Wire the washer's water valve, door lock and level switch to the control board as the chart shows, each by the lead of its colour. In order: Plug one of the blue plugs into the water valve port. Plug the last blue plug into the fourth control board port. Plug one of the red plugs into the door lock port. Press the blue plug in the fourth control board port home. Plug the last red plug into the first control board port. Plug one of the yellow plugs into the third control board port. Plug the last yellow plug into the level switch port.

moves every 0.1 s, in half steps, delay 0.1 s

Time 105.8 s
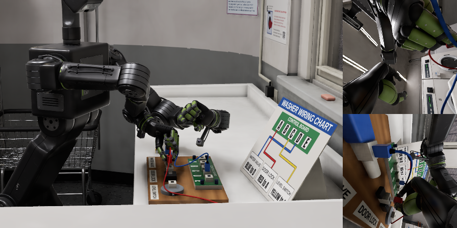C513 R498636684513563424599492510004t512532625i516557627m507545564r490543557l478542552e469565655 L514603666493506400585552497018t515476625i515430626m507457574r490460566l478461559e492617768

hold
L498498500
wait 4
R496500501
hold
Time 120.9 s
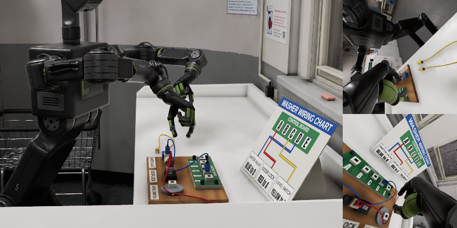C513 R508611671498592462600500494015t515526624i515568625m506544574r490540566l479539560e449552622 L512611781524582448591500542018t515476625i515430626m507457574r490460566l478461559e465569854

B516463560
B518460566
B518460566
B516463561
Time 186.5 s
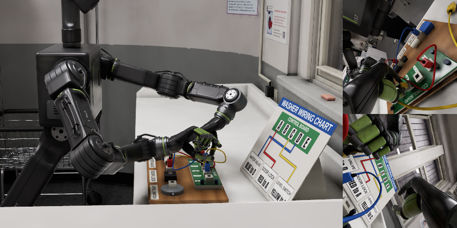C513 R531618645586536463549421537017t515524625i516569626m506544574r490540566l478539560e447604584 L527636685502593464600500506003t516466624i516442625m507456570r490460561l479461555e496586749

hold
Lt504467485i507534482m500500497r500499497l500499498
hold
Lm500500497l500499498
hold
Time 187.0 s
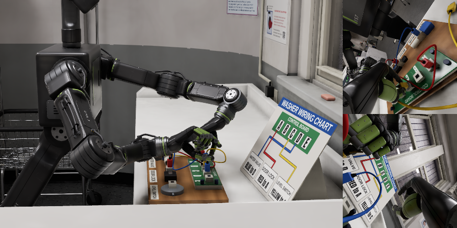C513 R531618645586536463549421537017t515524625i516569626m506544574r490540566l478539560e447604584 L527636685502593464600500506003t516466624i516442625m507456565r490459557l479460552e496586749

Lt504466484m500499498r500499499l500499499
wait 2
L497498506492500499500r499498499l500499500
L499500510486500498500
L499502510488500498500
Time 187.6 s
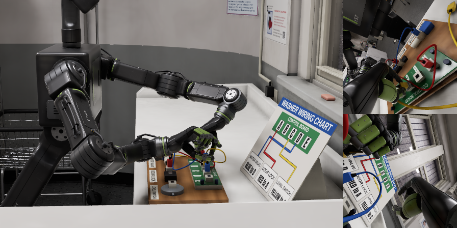C513 R531618645586536463549421537017t515524625i516569626m506544574r490540566l478539560e447604584 L527636685502593463600500506003t516466624i516442625m507455563r490458556l478458551e496586751

L497504504
L498506502
L498510502
L498512502
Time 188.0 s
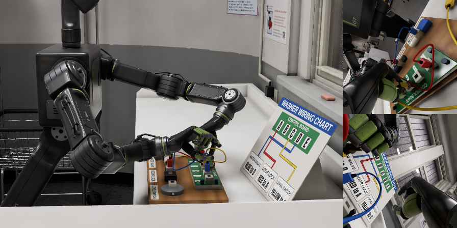C513 R531618645586536463549421537017t515524625i516569626m506544574r490540566l478539560e447604584 L527636686503590458600500506003t515466624i516441626m507455563r490457556l478458551e496588753

L498512502
L498512502
hold
hold
R500498502 L500514502
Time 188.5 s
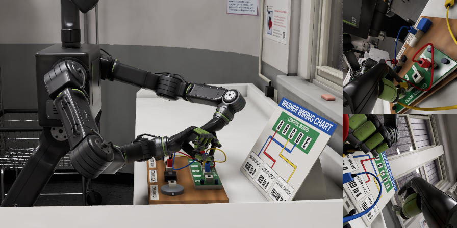C513 R531618645586536463549421537017t515524625i516569626m506544574r490540566l478539560e448604584 L527637686503590457600500506003t515466624i516441626m507455563r490457556l478458551e496588753

L500516502
L498518502
L498516502
L498518502
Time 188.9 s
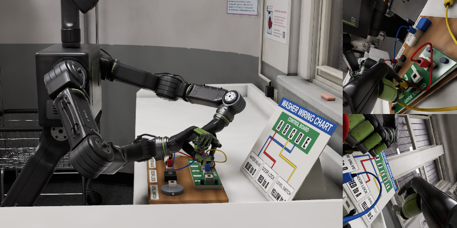C513 R531618645586536463549421537017t515524625i516569626m506544574r490540566l478539560e448604584 L527638686503590457600500506003t515466624i516441625m507455563r490457556l478458551e496589753

L498520502
L498522502
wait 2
L500522502
L500524502
L500526502
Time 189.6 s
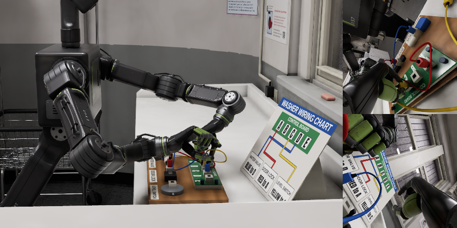C513 R531618645586536463549421537017t515524625i516569626m506544574r490540566l478539560e448604584 L527638686503590457600500506003t514465624i516441626m507455563r490457556l478458551e496589753

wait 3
L498520500
L498514500
L498508500
L498504502
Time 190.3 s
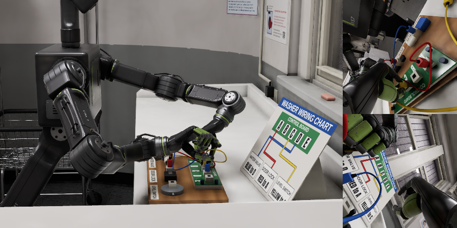C513 R531618645586536463549421537017t515524625i516569626m506544574r490540566l478539560e448604584 L527638686503590457600500506003t514465624i516441626m507455563r490457556l478458551e496589753

L498498502502500500500
L498496502
L498496502
hold
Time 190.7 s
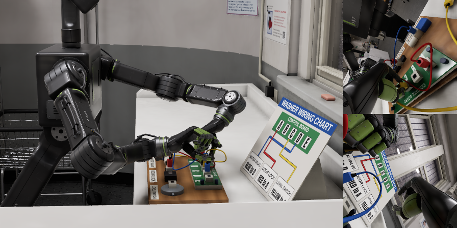C513 R531618645586536463549421537017t515524625i516569626m506544574r490540566l478539560e448604584 L527638686503591458600500506003t514465624i516441626m507455563r490457556l478458551e496589753

L498496502
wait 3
Lt504470487i506532484m500501501r500500501
L498498502t502485495i503516493m500501504r500500503l501502503
Lt501503500i500497499m500501508r500502507l501502506
L497494504t500510501i499490500m499501509r500502508l501502507
L495478503t500511501i498489500
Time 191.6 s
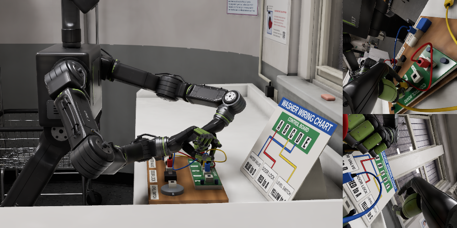C513 R531618645586536463549421537017t515524625i516569626m506544574r490540566l478539560e448604584 L527638686503591458600500506004t515466624i516440625m507456567r490458559l479460554e496589753

L495458505t500509500r500501503l500501503e506478511
L497452508t500504500i499497500m500500502
L499452508r500500501
L499452506i500501500r500500501
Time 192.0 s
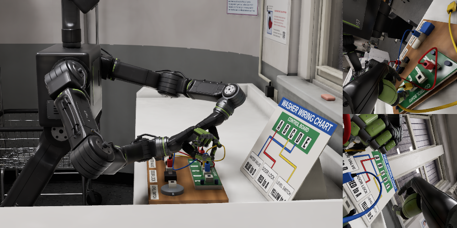C513 R531618645586536463549421537017t515524625i516569626m506544574r490540566l478539560e448604584 L527631687503591458600500506019t515477624i515430625m506457574r490460565l479461559e497585755

L501452508
L501456508t500499500
L499458510
L495448523
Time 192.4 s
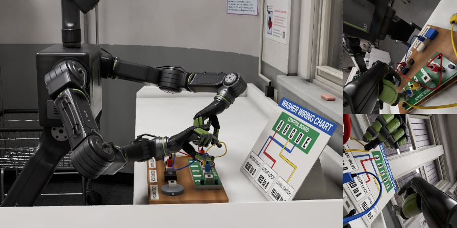C513 R531618645586536463549421537017t515524625i516569626m506544574r490540566l478539560e448604584 L528621688503591458600500507019t515477625i515430625m506457574r490460566l479461560e498581756

L494440538500496502500t500499500e504466539
L498446542503484508500
L498460538504472513500e500478544
L497472536504466515500
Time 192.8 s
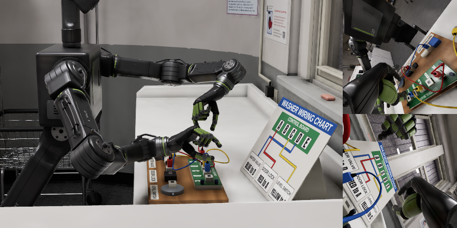C513 R531618645586536463549421537017t515524625i516569626m506544574r490540566l478539560e448604584 L527610694503591459599502512018t515476625i515430625m506457574r490460566l479461560e499576764

L495476534504468515500
L495486521502480510500
hold
L498498502
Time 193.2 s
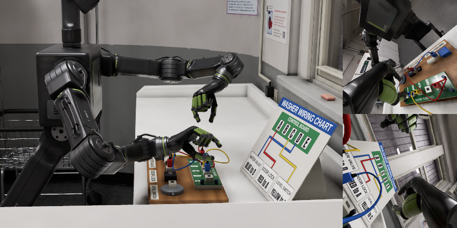C513 R531618645586536463549421537017t515524625i516569626m506544574r490540566l478539560e447604584 L527606700502593462594511532018t515476624i515430625m506457574r490460566l479461560e497575773

hold
L497496504500498500500
L496492516501486504500
L496486530503474510500
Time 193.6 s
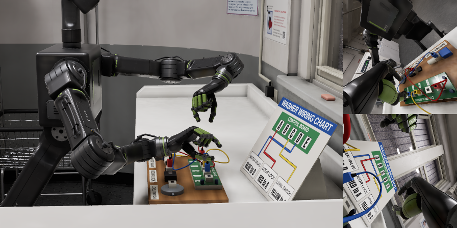C513 R531618645586536463549421537017t515524625i516569626m506544574r490540566l478539560e447604584 L527606700502593462594511533018t515476624i515430625m506457574r490460566l479461560e497575773

L495484536504468513500
L495484536504466513500e485498550
L495486536504464513500
L494488538504466513500
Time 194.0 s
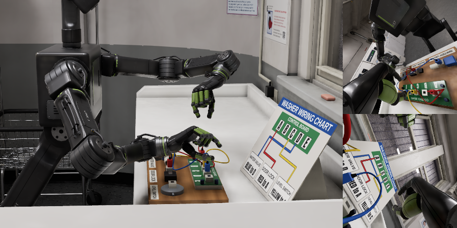C513 R531618645586536463549421537017t515524625i516569626m506544574r490540566l478539560e447604584 L526603707502594466583517553018t515476624i515430625m506457574r490460566l479461560e495576783

L492490537504466513500
L493492535504466513500
L495492536504466513500
L496492538504464511500e475492547
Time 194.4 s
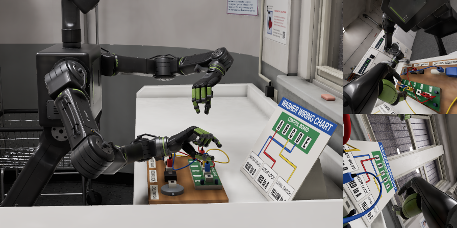C513 R531618645586536463549421537017t515524625i516569626m506544574r490540566l478539560e447604584 L526601715502595470564522573018t515476624i515430625m506457574r490460566l479461560e490576794

L496490538504464511500
L494490538504466511500
L494492538505466509500
L494494538505464509500
